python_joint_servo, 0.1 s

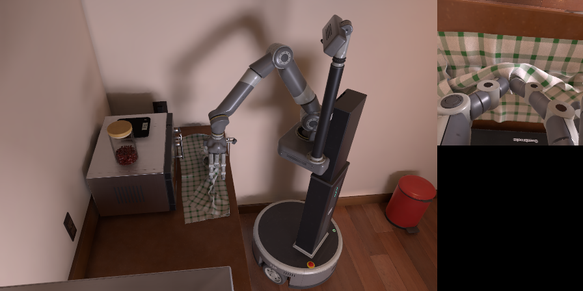R joints -32 26 29 111 -32 49 -79, 355 435 1008, 6 8 -100, -74 67 1, 0, tips 0 -14 177, 30 106 172, 0 9 179, -30 100 174. Torso joints 805. Camera -479 1373 2166, 50 -58 -64, -77 -64 -1
arm.servo_j([-0.554, 0.457, 0.510, 1.935, -0.564, 0.854, -1.376])
arm.gripper.move(0.000)
arm.move_thumb(0.000, -0.014, 0.177)
arm.move_index(0.030, 0.106, 0.172)
arm.move_middle(0.000, 0.009, 0.179)
arm.move_ring(-0.030, 0.100, 0.174)
torso.move(0.805)

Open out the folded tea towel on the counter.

arm.servo_j([-0.539, 0.418, 0.527, 1.984, -0.544, 0.879, -1.392])
arm.move_thumb(0.000, -0.006, 0.174)
arm.move_index(0.030, 0.111, 0.168)
arm.move_middle(0.000, -0.002, 0.175)
